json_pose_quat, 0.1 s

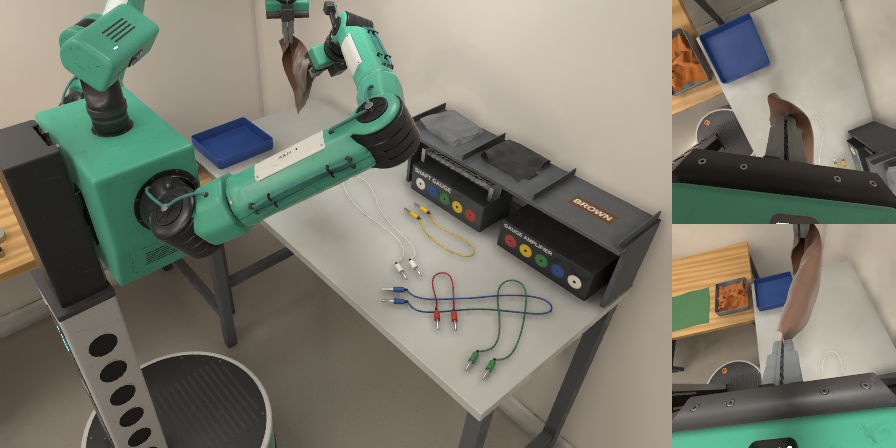R 563 -4 1269, 5 72 -70, 100 -6 0, 2. L 635 211 1269, 11 19 -98, 84 -55 -1, 2. Base. Camera -242 -1069 1891, 49 60 -64, 77 -63 0
{"right": {"position": [0.563, -0.004, 1.269], "rotation": [0.266, -0.671, -0.631, -0.284], "gripper": 0.002}, "left": {"position": [0.635, 0.211, 1.269], "rotation": [0.058, -0.874, -0.473, -0.095], "gripper": 0.002}, "base": [0.000, 0.000, 0.000]}

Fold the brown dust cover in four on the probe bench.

{"right": {"position": [0.560, -0.009, 1.275], "rotation": [0.235, -0.673, -0.663, -0.228], "gripper": 0.000}, "left": {"position": [0.637, 0.206, 1.250], "rotation": [0.050, -0.879, -0.466, -0.089], "gripper": 0.000}}
